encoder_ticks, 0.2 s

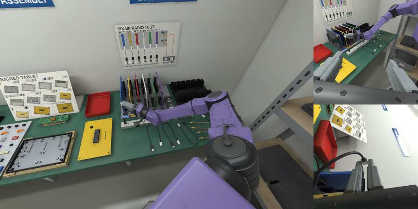R joints 60 63 81 93 102 -52 -105, 623 -260 982, 89 42 14, -24 17 96, 12. L joints 149 108 41 127 -14 -76 128, 383 217 1187, 13 -95 -29, -98 -8 -18, 94. Torso joints 818. Base. Head -42 47. Camera 109 -54 1534, 51 -46 -73, -67 -74 0
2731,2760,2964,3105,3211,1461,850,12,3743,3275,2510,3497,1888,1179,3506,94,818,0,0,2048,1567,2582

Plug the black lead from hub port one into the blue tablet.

2653,2684,2998,3028,3366,1465,838,0,3743,3276,2509,3497,1888,1179,3505,94,819,0,0,2048,1567,2582
